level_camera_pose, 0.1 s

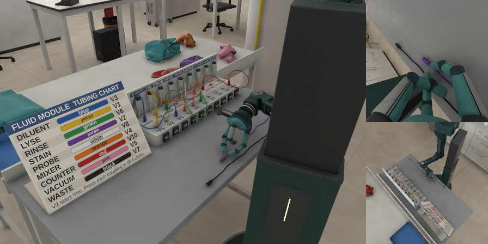R 168 710 910, -42 77 -49, 50 64 58, 27, tips 0 30 107, 16 9 153, -15 9 152. Base. Camera 1625, 0 54 84, 100 0 0
R542677477458577451550564558027t500500500i500500500m500500500 B500500500

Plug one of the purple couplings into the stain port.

R540680475458577451550564558027t500500499
